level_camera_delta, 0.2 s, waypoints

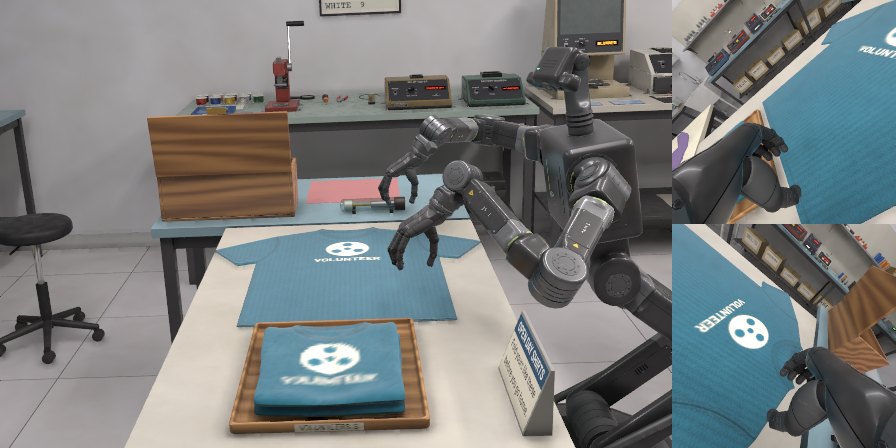R 159 671 2349, 1 100 0, -100 1 4, 52, tips 15 15 124, 21 81 126, 4 83 125, -12 83 122, -27 86 109. L 154 662 1802, 0 100 0, 100 0 -4, 52, tips 15 -15 124, 21 -81 126, 4 -83 125, -12 -83 122, -27 -86 109. Base. Camera 783, -1 30 95, 100 4 0

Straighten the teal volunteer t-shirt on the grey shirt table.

R493518513500502500503t499497500i500501500m500499500r500500500l500499500 L492521485500502500504t499503500i500499500m500500500r500500500l500501500 B500500500
